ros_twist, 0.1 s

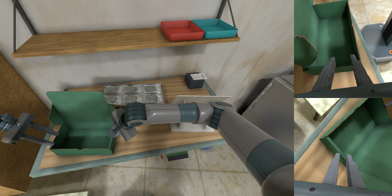R 458 164 955, 20 48 -85, 69 55 47, 18. L 437 466 932, 2 -65 -76, -100 -2 -1, 40. Base. Head 0 46. Camera 133 2 1539, 69 0 -72, 0 -100 0

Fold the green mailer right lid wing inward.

right_twist: {linear: {x: 0.060, y: -0.112, z: 0.042}, angular: {x: 0.10, y: 0.48, z: -0.50}}
right_gripper: {position: 0.023}
left_twist: {linear: {x: 0.000, y: 0.000, z: 0.000}, angular: {x: 0.00, y: 0.00, z: 0.00}}
left_gripper: {position: 0.040}
cmd_vel: {linear: {x: 0.000, y: 0.000}, angular: {z: 0.00}}
head: {pan: 0.00, tilt: 0.00}
